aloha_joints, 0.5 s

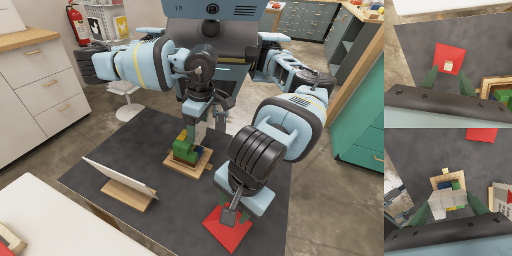R joints 134 15 -83 99 101 -98 14, 459 -9 158, 0 0 -100, 94 -33 0, 82. L joints 129 10 -92 51 -85 92 3, 664 99 96, 0 0 -100, -62 -79 0, 46. Torso joints 303. Base. Camera 864 13 523, -75 -7 -66, -12 99 2
[2.257, 0.169, -1.612, 0.886, -1.479, 1.609, 0.050, 0.42, 2.337, 0.259, -1.453, 1.721, 1.771, -1.707, 0.253, 0.75, 0.303, 0.000, 0.000, 0.000]

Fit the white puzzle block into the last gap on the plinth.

[2.257, 0.169, -1.612, 0.887, -1.479, 1.609, 0.050, 0.42, 2.310, 0.268, -1.468, 1.741, 1.745, -1.688, 0.257, 0.65, 0.303, 0.000, 0.000, 0.000]
